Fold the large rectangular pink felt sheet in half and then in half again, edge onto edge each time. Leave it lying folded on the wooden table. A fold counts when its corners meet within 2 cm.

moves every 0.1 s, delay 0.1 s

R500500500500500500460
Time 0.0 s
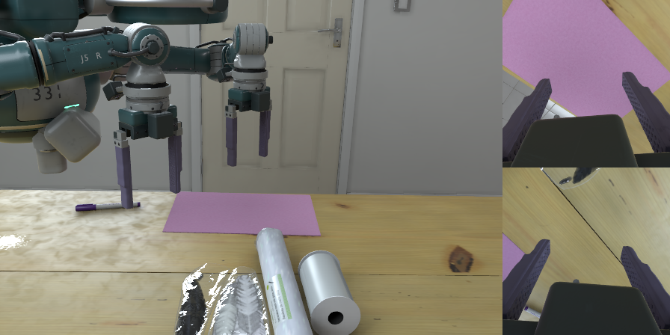C519 R463576434500600500431500427080e412524413 L500579492500600500431500427080e485537542

R500502503501497499460 L500505501500497500500
R500504507503493497460 L499513502500492500500
R500507511504488495500 L498521503500487500500
R500509514505484494460 L498525504500484500500
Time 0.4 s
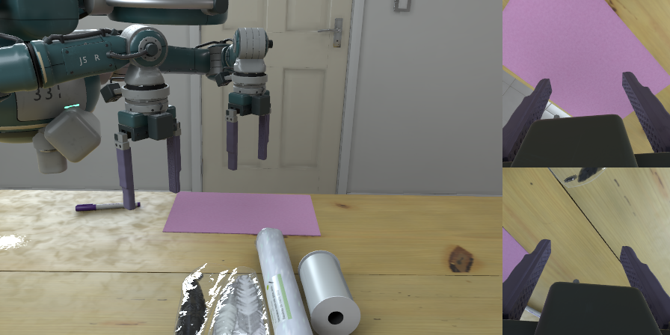C519 R463577435502600501434502425078e412525412 L500581492500600500435500424080e484537543

R501511515505482493461 L498526505500482500500
R501511516506482493500 L498525505500481500500
R500511516505482492500 L498523505500480500500
R500510516505482492500 L498521505500480500500
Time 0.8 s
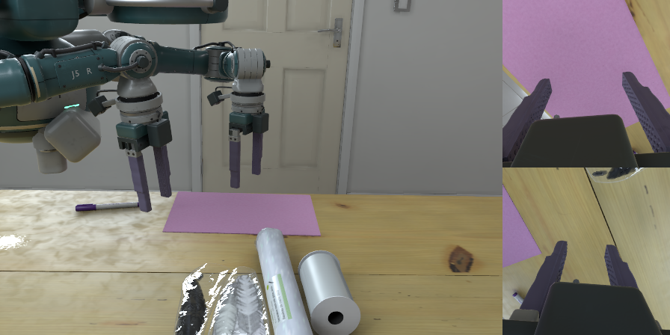C519 R464581442510599511456514411037e410529409 L499591494500600500456500410080e483538546

R500510516504482491500 L498518505500480500500
R501511516504482491500 L498516505500481500500
R501511516504482490500 L498513504500483500500
R501511516503482490500 L498510504500484500500
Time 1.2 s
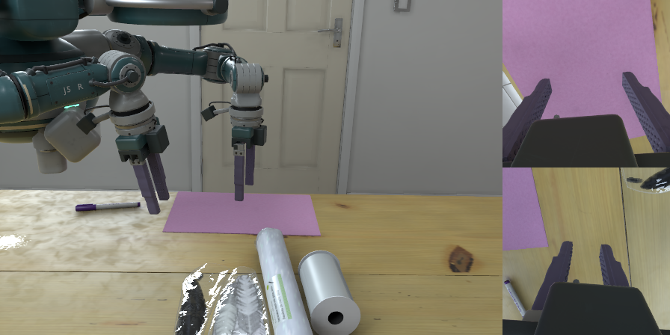C519 R464584447518597518477522405030e407534406 L499598496500600500478500402080e481539549

R500510516503482489500 L499507503500487500500
R500511516502483489500 L499505503500490500500
R500511516502483489500 L500503502500493500500
R501511517502483489500
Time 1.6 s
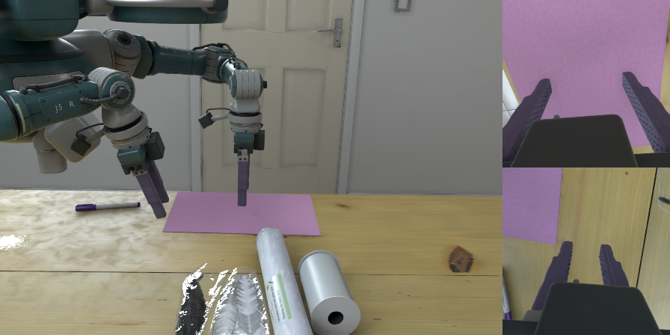C519 R464589454527592527507527404030e404539404 L498601497500600500498500400080e480539550

R501510516502484488500 L500500500
R500511516501484488500e493510496
R500511516501484487500
R500510516500484487500
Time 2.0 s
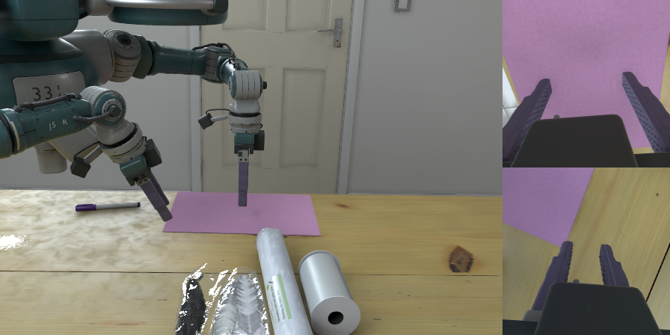C519 R464593460534587536532525409030e402544403 L498601497500600500499500400080e480539550

R501510516500485487500
R500510516500485487500
R500511516500485486500
R500510515499486486500
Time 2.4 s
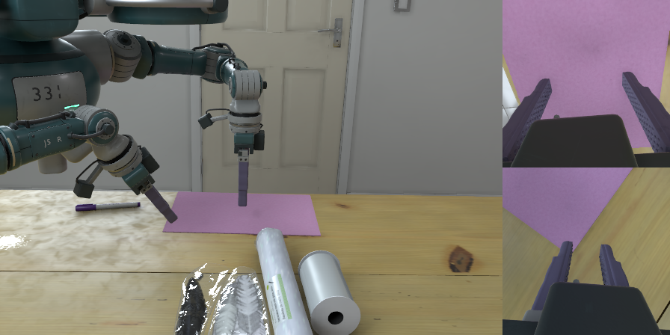C519 R464597466540580543554518417030e400549402 L498601498500600500499500400080e480539550

R500510514499487486500
R501509513499489487500
R501508511499491489500
R500506510499493491500
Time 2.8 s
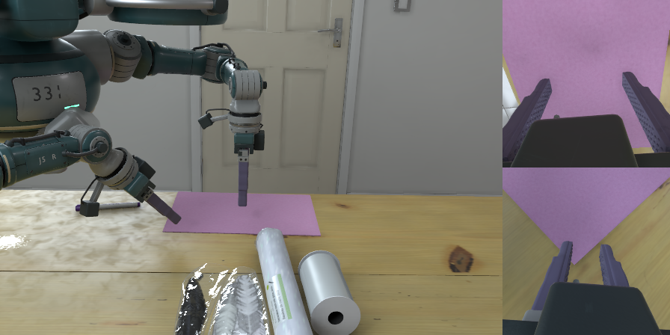C519 R465601472547573549569505427030e397554403 L498601497500600500499500400080e480539550

R500503506499495495500
R500501503
hold
hold
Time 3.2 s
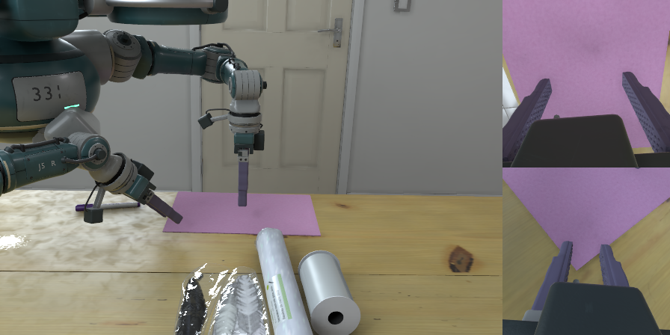C519 R465602474548571551573500432030e397556403 L498601497500600500499500400080e480539550

L500508499
L500516499500499500500
L500520499
R500500500500500499500 L500518500
L500515500
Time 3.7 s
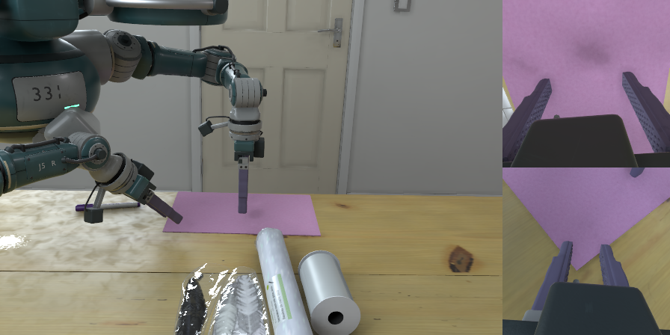C519 R464602474548571551573500431030e397556403 L498606497500600500500500400080e481540549

L500511500
L500506500
hold
L499504500
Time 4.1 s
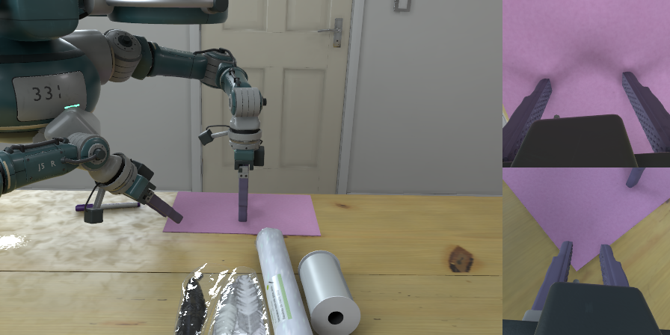C519 R465602474549571551573500431030e397556403 L498610497500600500500500400080e480541549

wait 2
L498503497500497500500
L496502493500494500500
L494502489500491500500
L492502487500489500500
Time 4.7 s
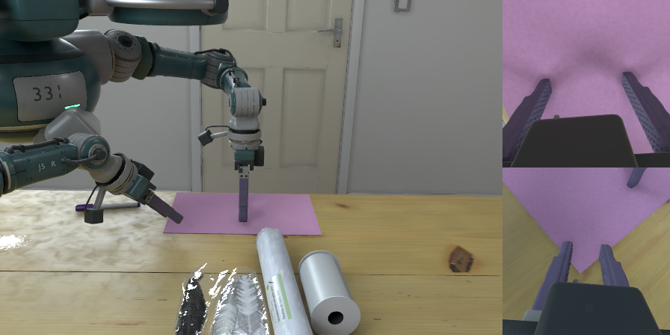C519 R465602474549571551573500431030e397556403 L498610496500600500504500400080e481542549

L492502487500489500500
L493502488500490500500
L494502490500491500500
L495502491500493500500
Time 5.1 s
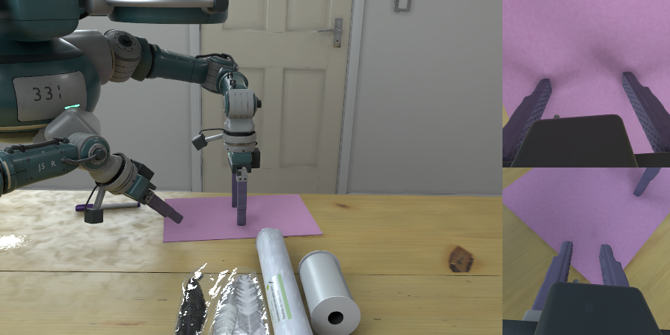C519 R465602474549571551573500431030e397556403 L496610492500600500517500401080e482544545

L496502494500496501500
L498501497
L499495499
L499489500
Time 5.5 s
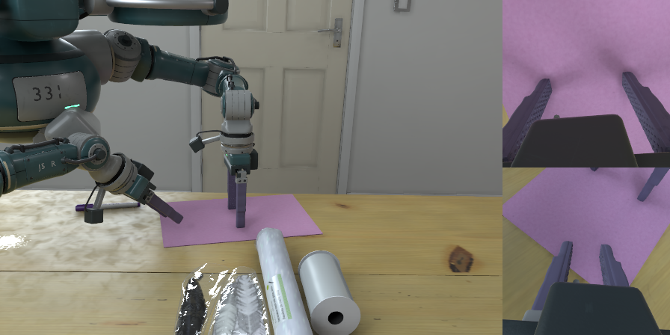C519 R465602474549571551573500431030e397556403 L495610490500600500523500403080e482546544

L500483500
L500482500
L500488500
L500495500
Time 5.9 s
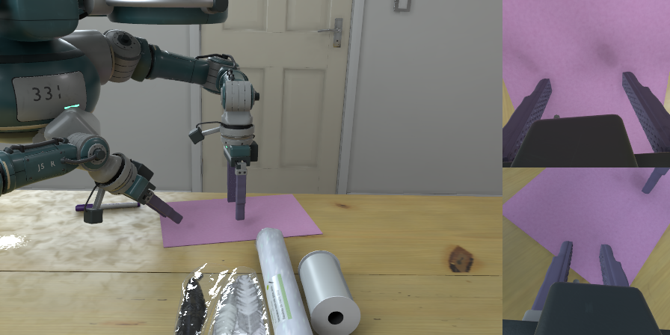C519 R465602474549571551573500431030e397556403 L495604490500600500523500403080e483544544

hold
hold
L502500489501500500460
L505499477502500500460
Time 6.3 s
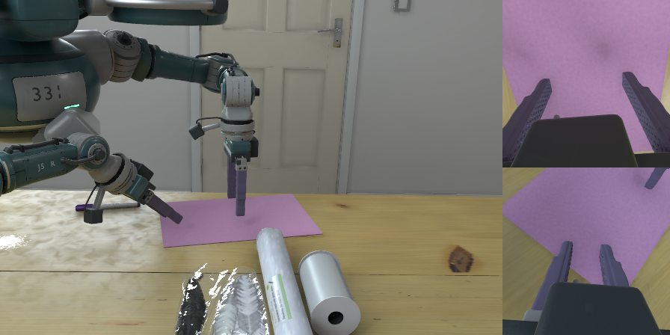C519 R465602474549571551573500431030e397556403 L495603489500600500523500403080e483544544

L507499468502500500460
L508499466502500500500
L508499466502500500500e507505462
L507499467502500500464
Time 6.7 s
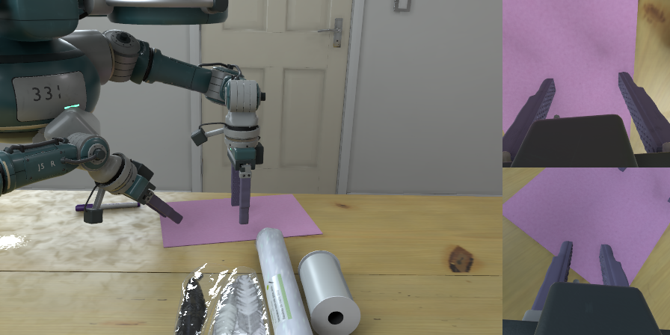C519 R465602474549571551573500431030e397556403 L497603478499600503523503403067e486548532

L507499471
L505500476501501500500
L503500486
hold
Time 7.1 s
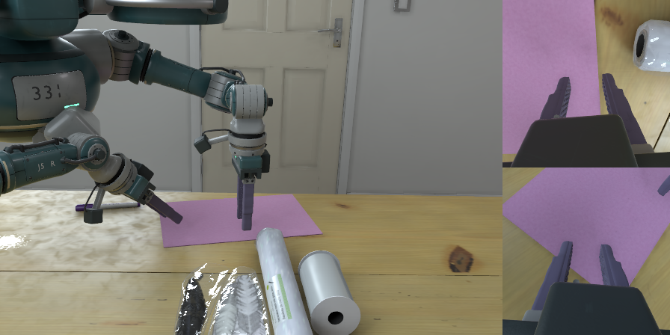C519 R465602474549571551573500431030e397556403 L499602467498600506523506403035e487549519

hold
hold
L501507500
L501514500
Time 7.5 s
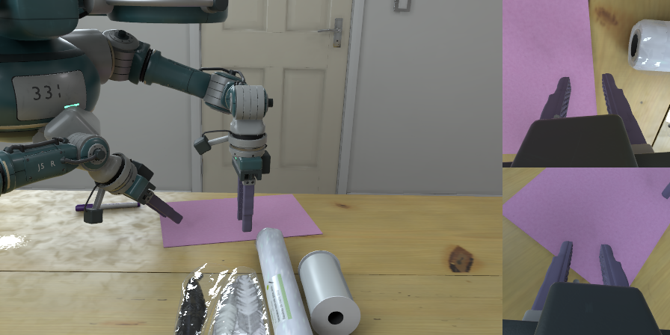C519 R465602474549571551573500431030e397556403 L500602467499600505523506403035e487549517

L500517500
L499515500
L500512500
L500510500
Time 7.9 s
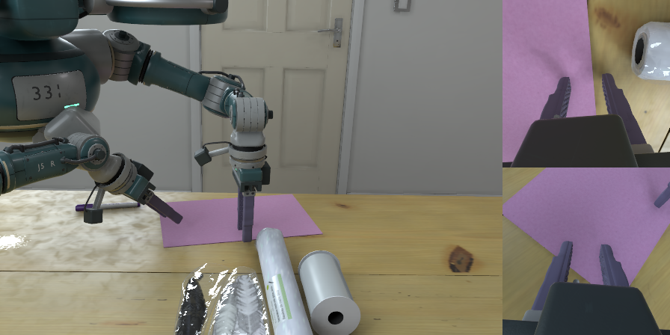C519 R465602474549571551573500431030e397556403 L500608467499600505523506403035e487551517

L500506500
hold
hold
L500502500500500500481
hold
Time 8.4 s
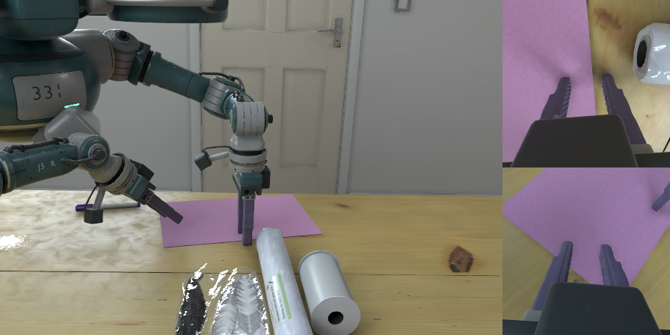C519 R465602474549571551573500431030e397556403 L500610467499600505523505403035e486552517

hold
hold
hold
hold
hold
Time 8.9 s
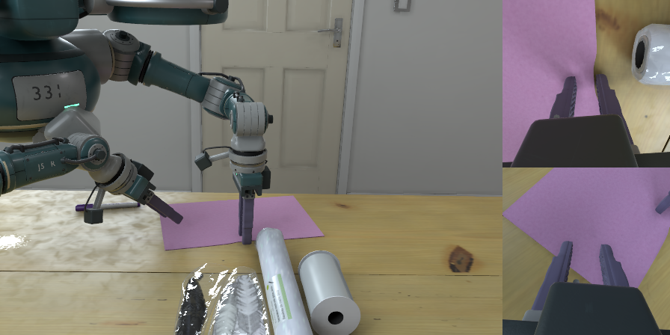C519 R465602474549571551573500431030e397556403 L500610466499600505523505403022e486552517

hold
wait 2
L499502501495500499497
L499501501489500497508
L499501501485500497500
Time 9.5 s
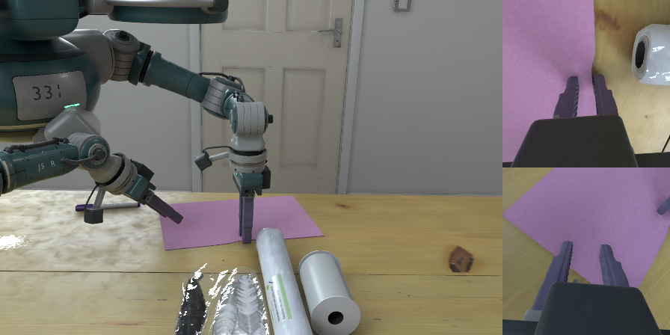C519 R465602474549571551573500431030e397556403 L500610466499600503523503403017e486552518

L499501502484500497497
L499501501484500497500
L498502502486500497500
L498502501490500498497
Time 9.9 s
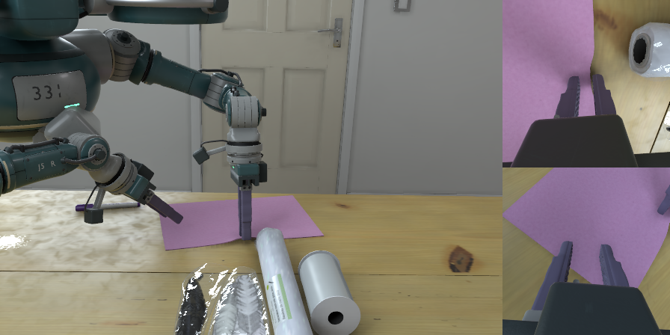C519 R465602474549571551573500431030e397556403 L500609466504599483522483404012e485552531

hold
L499503500499500500497
hold
hold
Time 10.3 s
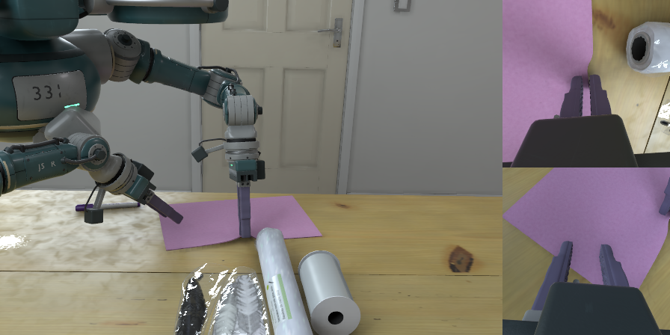C519 R465602474549571551573500431030e397556403 L500609467506597475522474406007e484551536

hold
hold
L498503500500500500497
L498503500500500500506
L498502500500500501497
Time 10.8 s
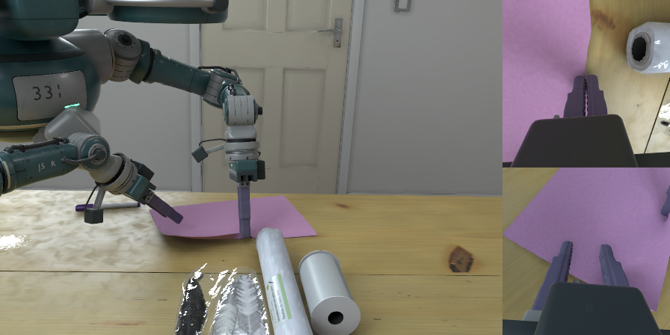C519 R465602474549571551573500431030e397556403 L500609467506597475522474406002e484551536

hold
hold
hold
hold
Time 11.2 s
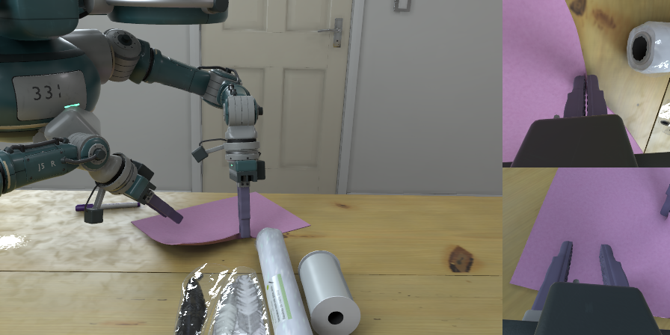C519 R465602474549571551573500431030e397556403 L500609467506597475522474406002e484551536

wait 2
L499500500500504500506
L499499500500508500500
L499499500500511500500
L500499501500512500500
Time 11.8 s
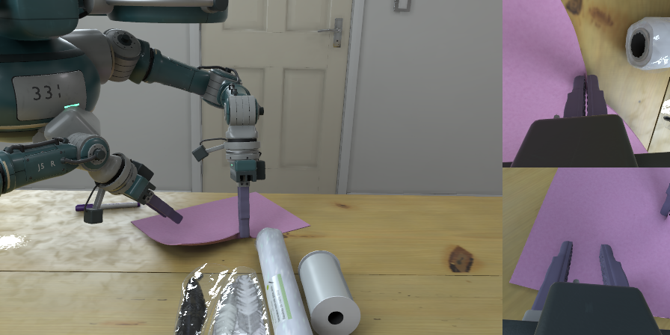C519 R465602474549571551573500431030e397556403 L500609467504597474516474405002e484551536

L500499501500513500500
L500499500500513500500
L500500500500513500500
L500500500500513500500
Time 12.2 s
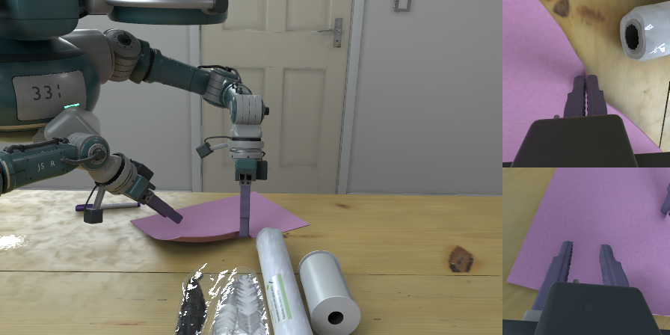C519 R465602474549571551573500431030e397556403 L500608467500597474502474403002e484550536

L500500500500513500500
L500500500500513500500
L500500500500511500500
L500500500500509500500
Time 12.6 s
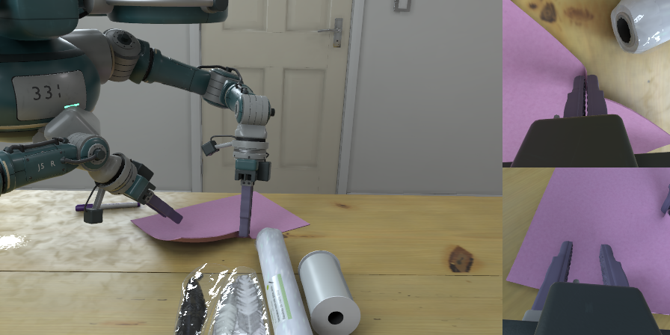C519 R465602474549571551573500431030e397556403 L500608467495597474483474405002e484550535

L500500500
hold
hold
hold
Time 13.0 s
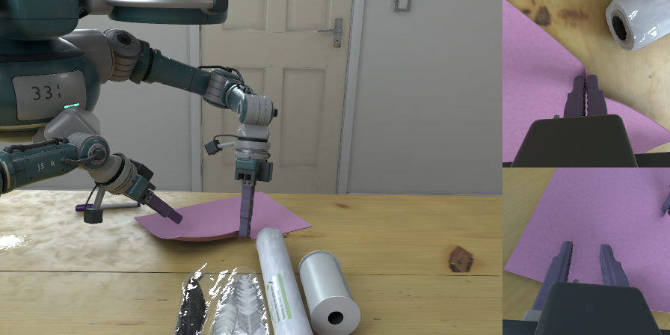C519 R465602474549571551573500431030e397556403 L500608467494596475477474406002e485550534

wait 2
L500499500500500500540
L500498500500500500540
L500497500500500500540
L500498500500500500540
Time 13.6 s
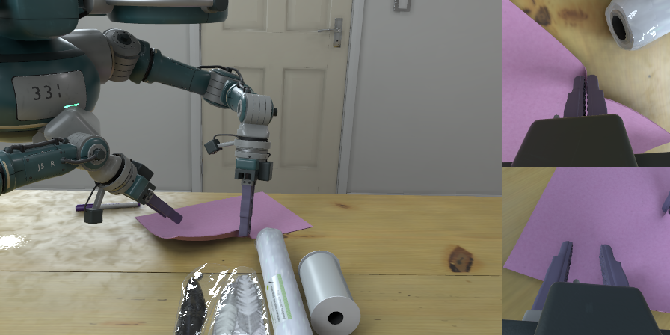C519 R465602474549571551573500431030e397556403 L500608467494597475477474406004e485550534

L500498500500500500540
L500496501500500500540
L499490503500496499540
L497485505500492499540
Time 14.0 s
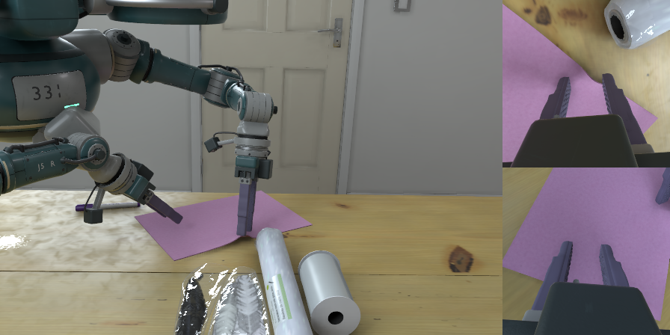C519 R465602474549571551573500431030e397556403 L500607467494597475478474406040e485550534

L494484508501487500536
L493487511502483502500
L492493513503481502500
L491498515503480502500
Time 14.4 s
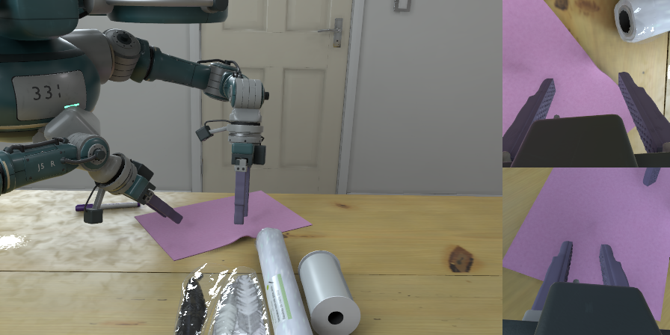C519 R465602474549571551573500431030e397556403 L498601470498597475495475403076e484547538

L491501516504480502500
L492501516505481503500
L493501516506481503500
L493501516507481503500
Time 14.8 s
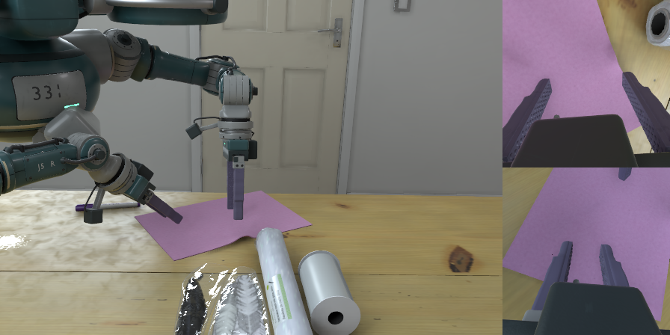C519 R464602474549571551573500431030e397556403 L494601476501598481521481404080e483545542

L493501517507482503500
L493501517508483502500
L494501515508485502500
L495501513508487502500
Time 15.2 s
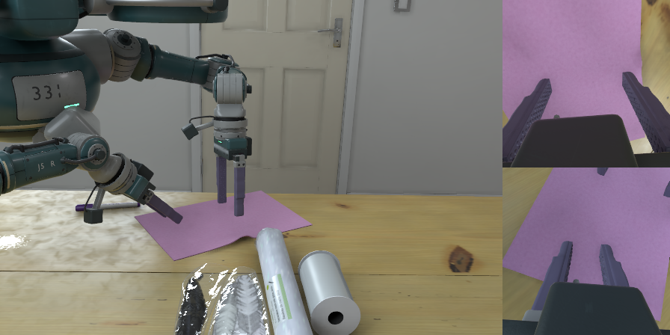C519 R465602474549571551573500431030e397556403 L492601483502600491545491411080e483544543

L496501511507489502500
L497501509506492501500
L499500505503495501500
L500500502
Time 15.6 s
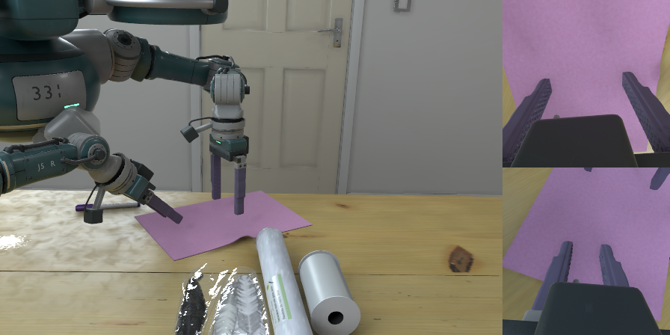C519 R465602474549571551573500431030e397556403 L490602487500600500556499417080e483545542

hold
hold
hold
L496506499500504500500
L493512498500507500500
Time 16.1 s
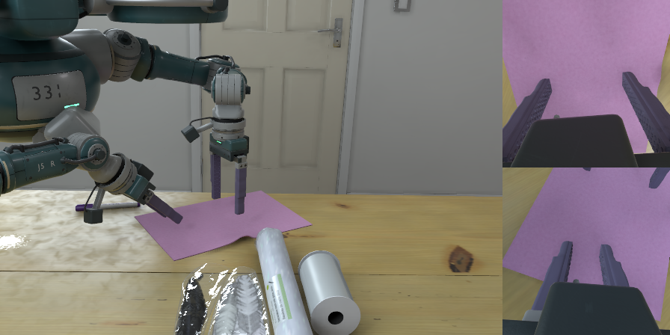C519 R465602474549571551573500431030e397556403 L490602487500600500557500418080e483545542

L493516498500507500500
L496516499500504500500
L499514500
L499512500
